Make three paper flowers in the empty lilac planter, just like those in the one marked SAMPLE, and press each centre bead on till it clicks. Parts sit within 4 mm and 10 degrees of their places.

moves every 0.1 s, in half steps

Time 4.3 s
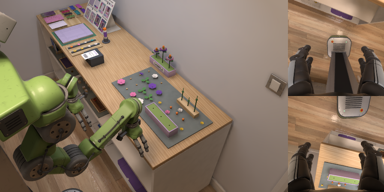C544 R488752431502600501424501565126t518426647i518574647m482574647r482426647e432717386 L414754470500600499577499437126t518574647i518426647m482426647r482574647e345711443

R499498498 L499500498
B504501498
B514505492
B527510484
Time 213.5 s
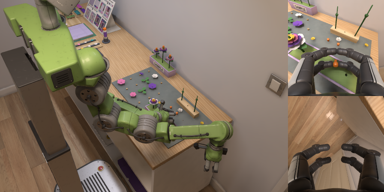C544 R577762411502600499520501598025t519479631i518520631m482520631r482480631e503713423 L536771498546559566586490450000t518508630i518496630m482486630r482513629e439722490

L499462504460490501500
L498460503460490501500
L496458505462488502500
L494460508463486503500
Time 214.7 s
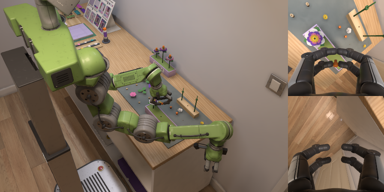C544 R577762411502600499520501598025t519479631i518520631m482520631r482480631e503713423 L527756506526596511596474494000t518508630i518496630m482486630r482513629e437717506

L475494531465484511500
L475494531466482512500
L473496530465482514500
L472500532467484515500
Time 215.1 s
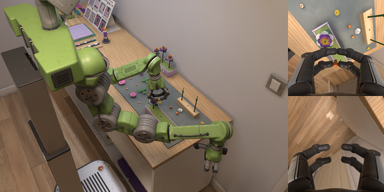C544 R577762411502600499520501598025t519479631i518520631m482520631r482480631e503713423 L522756511517598490598484511000t518508630i518496630m482486630r482513629e438716513

L474504533467484515500
L475506531468484516500
L475510531468484516500
L477512528480490510500
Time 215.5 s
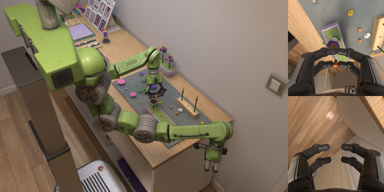C544 R577762411502600499520501598025t519479631i518520631m482520631r482480631e503713423 L517757517509595470597499524000t518508630i518496630m482486629r482513629e438716520

L477514525
L481518516
L487524511
L495522504
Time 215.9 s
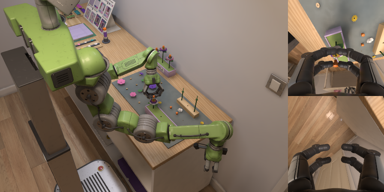C544 R577762411502600499520501598025t519479631i518520631m482520631r482480631e503713423 L515762520509595469597499525000t518508630i518496630m482486630r482513629e436717522

L498518503
hold
L497502500
hold
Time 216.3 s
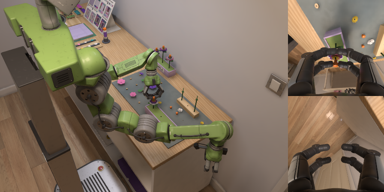C544 R577762411502600499520501598025t519479631i518520631m482520631r482480631e503713423 L515764520508595469597500525000t518508630i518496630m482486629r482513629e436718522

hold
hold
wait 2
L497500500
L497502500
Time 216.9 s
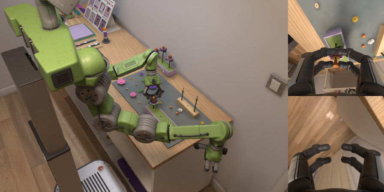C544 R577762411502600499520501598025t519479631i518520631m482520631r482480631e503713423 L515764520508595469597499525000t518508630i518496630m482486629r482513629e436718522

L497504500
L497504500
L497504500
hold
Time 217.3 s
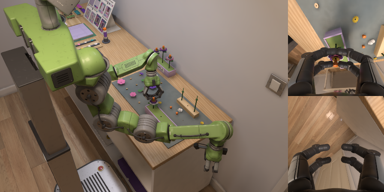C544 R577762411502600499520501598025t519479631i518520631m482520631r482480631e503713423 L515765520508595469597500525000t518508630i518496630m482486629r482513629e436719522

L497500500
hold
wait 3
L497500500t500496498i500507496m500507497r500493497
L497502500t500495497i500508495
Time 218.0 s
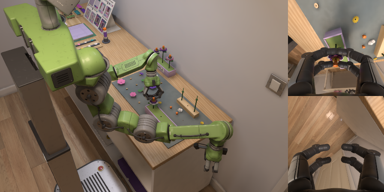C544 R577762411502600499520501598025t519479631i518520631m482520631r482480631e503713423 L515765520508595469597499525000t518508630i518496630m482486629r482513629e436719522

L497504500
Lr500493497
L497502500m500507497
L497502500
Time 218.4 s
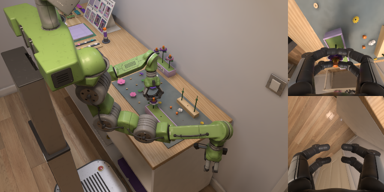C544 R577762411502600499520501598025t519479631i518520631m482520631r482480631e503713423 L515766520509595469597499525000t518507630i518496630m482487629r482512629e436719522

L497504500
hold
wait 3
Lt500494496i500509494m500508496r500492496
L494504501m500509496r500491496
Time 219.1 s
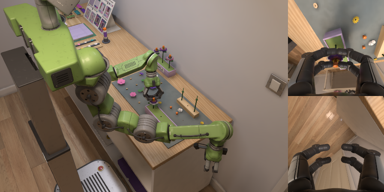C544 R577762411502600499520501598025t519479631i518520631m482520631r482480631e503713423 L515766520509595469597499525000t518507630i518496630m482487629r482512629e436719522

hold
L494504501t500494497
hold
L497504500
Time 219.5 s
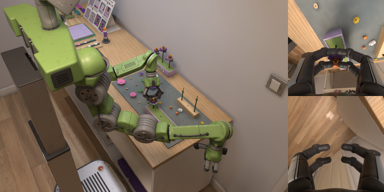C544 R577762411502600499520501598025t519479631i518520631m482520631r482480631e503713423 L514766520509595469597499525000t518507630i518496630m482487629r482512629e435720522

hold
hold
hold
L496502499t500495497i500508495m500507497r500493497
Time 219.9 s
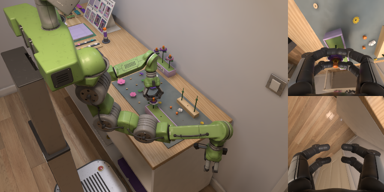C544 R577762411502600499520501598025t519479631i518520631m482520631r482480631e503713423 L515766520509595469597499525000t518507630i518496630m482487629r482512629e436720522

L496498499t500496498i500507496m500507498r500494498
L497496500m500506498
L497494500i500506497r500495498
Lt500496498m500506498
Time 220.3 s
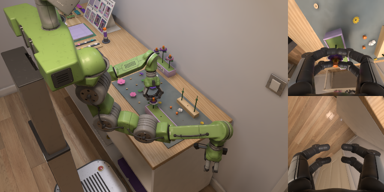C544 R577762411502600499520501598025t519479631i518520631m482520631r482480631e503713423 L515766520508595469597500525000t518507630i518496630m482487630r482512629e436719522

Lt500497498
Lm500505498
Lr500495498
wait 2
L497500500t500494496i500510494m500509495r500491495
L498502499t500490494i500515490m500515492r500486492
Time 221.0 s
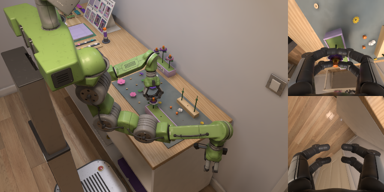C544 R577762411502600499520501598025t519479631i518520631m482520631r482480631e503713423 L515766520508595469597499525000t518508630i518496630m482487630r482512630e436719522

L498504499m500515491
L497506500t500491494i500514490r500486492
L494506501t500491494m500514492
L494508501
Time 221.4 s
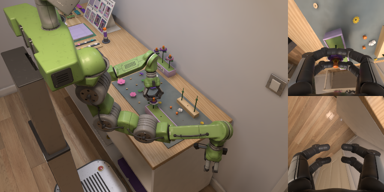C544 R577762411502600499520501598025t519479631i518520631m482520631r482480631e503713423 L515766520509595469597499525000t518507630i518497630m482488629r482512629e436720522

L496510499
L497510500
hold
L496510502m500513494
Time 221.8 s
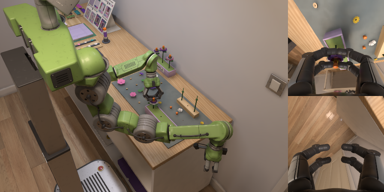C544 R577762411502600499520501598025t519479631i518520631m482520631r482480631e503713423 L515767520509595469597499525000t518507630i518497630m482488628r482512628e436720522

hold
hold
L494506501t500492494i500513491m500512495r500488495
L494502501t500493495i500512492m500510496r500490496
L496500499t500494496i500510493m500509497r500491497
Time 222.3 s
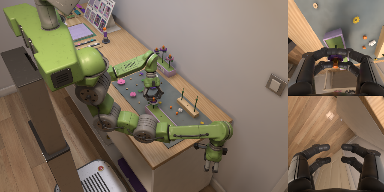C544 R577762411502600499520501598025t519479631i518520631m482520631r482480631e503713423 L515767520509595469597499525000t518507630i518497630m482488628r482512628e435720522

L496500499i500509494r500491497
L496500499t500498498i500504496m500505498r500495498
L496500499t500506499i500493499m500499500r500502500
Lt500511501i500486501m500494502r500506502
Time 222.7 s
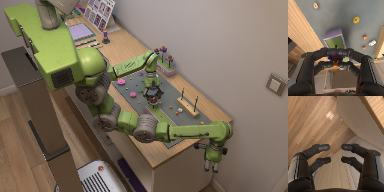C544 R577762411502600499520501598025t519479631i518520631m482520631r482480631e503713423 L515766520509595469597499525000t518509629i518495629m482487629r482513629e435720522

Lt500510502i500486502m500494502r500507502
Lt500506501m500494502r500506502
Lm500497501
Lm500499500
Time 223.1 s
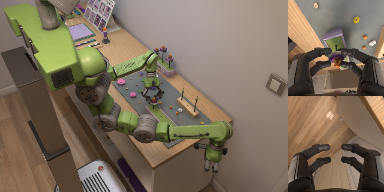C544 R577762411502600499520501598025t519479631i518520631m482520631r482480631e503713423 L514766520509595469597499525021t518519630i518482631m482481631r482519630e435720522

Lr500502501
L497496500
L497492500
L497488500
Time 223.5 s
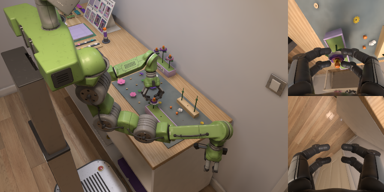C544 R577762411502600499520501598025t519479631i518520631m482520631r482480631e503713423 L514766520508595469597499525022t518519630i518481631m482481631r482520631e435720522

L497486500r500499500
L497486500
L497490500
hold
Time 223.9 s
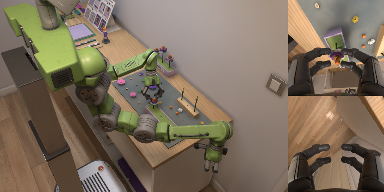C544 R577762411502600499520501598025t519479631i518520631m482520631r482480631e503713423 L514764520509595469597499525022t518519630i518481631m482481631r482520631e436719522

hold
hold
L497496500506500502500
L498494499514500505500
L498492499516500505500
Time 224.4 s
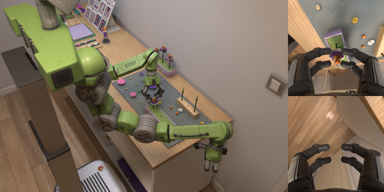C544 R577762411502600499520501598025t519479631i518520631m482520631r482480631e503713423 L514763520507596473597500525022t518519630i518481631m482481631r482520631e436718521

L500492497518500503500
L501490498518500503500
L502490501519500504500t500498500i500503500m500503500r500497500
L502490501518500506500t500495500i500505500m500505500r500495500
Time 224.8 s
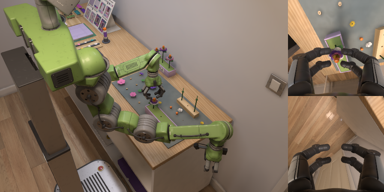C544 R577762411502600499520501598025t519479631i518520631m482520631r482480631e503713423 L515762520504599485597499525021t518518630i518482631m482481631r482519631e438716518

L500492500518500506500i500505500m500505500r500495500
L501492498518500503500i500505500m500505500r500494500
L500496500518500503500t500497501i500505500m500505500r500494500
Lt500497500i500505500m500505500r500494500
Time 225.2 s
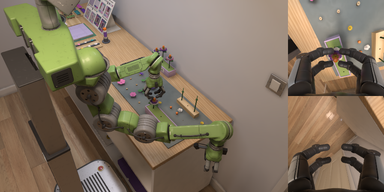C544 R577762411502600499520501598025t519479631i518520631m482520631r482480631e503713423 L516761521501600498597499525010t518514631i518488631m482487631r482512631e440714516

L497498500t500496500i500505500m500505500r500494500
Lt500496500i500505500m500505500r500494500
Lt500496500i500505500m500505500
Lt500496500m500504500
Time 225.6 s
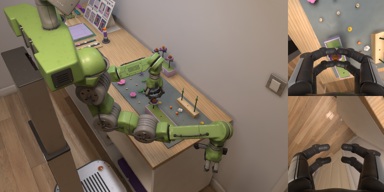C544 R577762411502600499520501598025t519479631i518520631m482520631r482480631e503713423 L516761521501600499597499525000t518509631i518494631m482492631r482506632e440713515

Lt500495499r500498499
Lt500498498i500504497m500505497r500495497
Lt500496497i500509495m500509495r500491495
Lt500494495i500512492m500512492r500488492
hold
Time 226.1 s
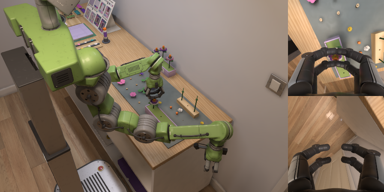C544 R577762411502600499520501598025t519479631i518520631m482520631r482480631e503713423 L516761521501600499597499525000t518507630i518496630m482494631r482505631e440713515

Lr500488493
L497502500
L497504500
L496504499
hold
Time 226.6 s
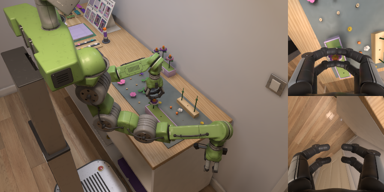C544 R577762411502600499520501598025t519479631i518520631m482520631r482480631e503713423 L516761521501600499597499525000t518507630i518496630m482494631r482505631e440714515

L493506500r500488493
L490506503
L489506502
L490506503
